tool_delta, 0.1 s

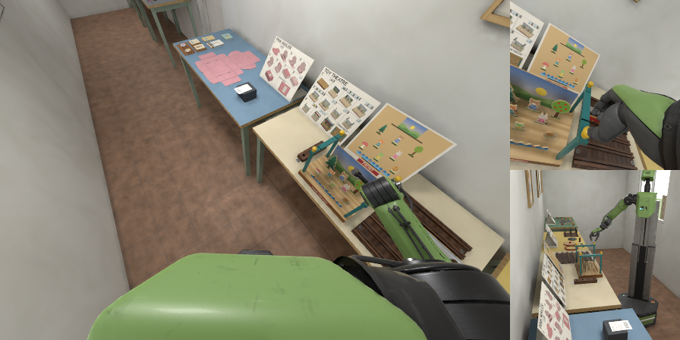R 437 588 232, 11 99 5, 94 -12 31, 25, tips 15 36 124, 21 77 126, 4 73 126, -10 36 65. Base. Camera 1662, 0 86 51, 100 0 0

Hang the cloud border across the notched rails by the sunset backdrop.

R500500500500500500493t501507500i500501500m500500500r501498501 B500500500
